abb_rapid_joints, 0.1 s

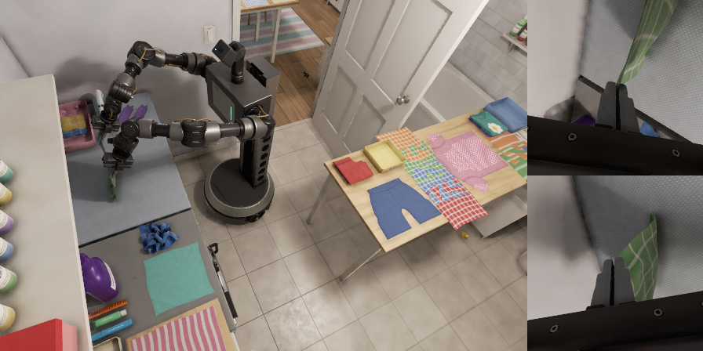R joints 120 8 -123 69 -61 7 72, 738 -149 1073, 54 -7 -84, -83 12 -54, 2. L joints 112 1 -113 50 -62 9 45, 773 80 1073, 54 -9 -84, -83 13 -54, 2. Torso joints 678. Base. Camera 758 1024 2238, -40 -40 -83, -80 59 9
T_ROB_R: MoveAbsJ [119.9,7.6,-122.5,69.3,-61.4,6.8,71.6], vmax, fine, tool0;
T_ROB_R: g_MoveTo 1.7;
T_ROB_L: MoveAbsJ [112.4,1.1,-112.7,49.8,-61.8,9.5,45.3], vmax, fine, tool0;
T_ROB_L: g_MoveTo 1.7;
Set_torso [678.2];
Set_base [0.0,0.0,0.0];

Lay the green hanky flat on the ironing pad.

T_ROB_R: MoveAbsJ [120.7,10.2,-120.4,77.9,-62.6,3.0,76.5], vmax, fine, tool0;
T_ROB_R: g_MoveTo 2.8;
T_ROB_L: MoveAbsJ [112.9,6.4,-109.2,62.1,-62.8,3.8,50.3], vmax, fine, tool0;
T_ROB_L: g_MoveTo 2.8;
